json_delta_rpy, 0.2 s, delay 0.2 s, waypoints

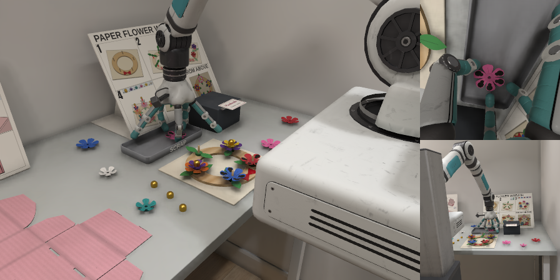R 614 -162 24, 0 0 -100, 77 -64 0, 61, tips 0 -38 147, 112 -36 129, 23 31 146, -23 31 147, -112 -36 130. Base. Camera 16 496 442, 53 -72 -45, -80 -60 3

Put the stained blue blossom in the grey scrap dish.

{"arm": {"position": {"x": 0.0, "y": 0.0, "z": 10.0}, "rotation": {"roll": -0.1, "pitch": -0.3, "yaw": 0.1}, "grip": 0.42, "thumb": {"thumb_x": 0.0, "thumb_y": -2.7, "thumb_z": 0.0}, "index": {"index_x": 0.0, "index_y": 0.0, "index_z": 0.2}, "middle": {"middle_x": 1.1, "middle_y": 2.2, "middle_z": 0.7}, "ring": {"ring_x": -1.9, "ring_y": 1.9, "ring_z": -0.2}, "little": {"little_x": -1.5, "little_y": -0.6, "little_z": -0.9}}, "base": {"forward": 0.0, "left": -0.3, "turn_left": 0.0}}
